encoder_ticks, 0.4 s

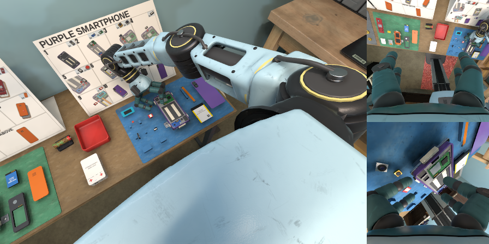R joints 72 11 -107 37 -78 103 -22, 446 -202 872, -63 -20 -75, -45 -69 56, 52, tips 19 -34 117, 19 34 117, -19 34 117, -19 -34 117. L joints 121 28 -88 67 -70 115 -47, 508 172 1317, 0 0 -100, 0 -100 0, 112, tips 19 66 131, 19 -66 131, -19 -66 131, -19 66 131. Torso joints 781. Base. Head -40 64. Camera 103 -43 1461, 33 -28 -90, -65 -76 0
2862,2168,826,2473,1161,3226,1803,52,19,-34,117,19,34,117,-19,34,117,-19,-34,117,3420,2372,1047,2810,1248,3358,1518,112,19,66,131,19,-66,131,-19,-66,131,-19,66,131,781,0,0,2048,1588,2775

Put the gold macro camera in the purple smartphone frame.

2881,2239,852,2574,1178,3167,1929,32,19,-23,109,19,23,109,-19,23,109,-19,-23,109,3420,2371,1047,2810,1248,3358,1518,112,19,66,131,19,-66,131,-19,-66,131,-19,66,131,781,0,0,2048,1589,2775
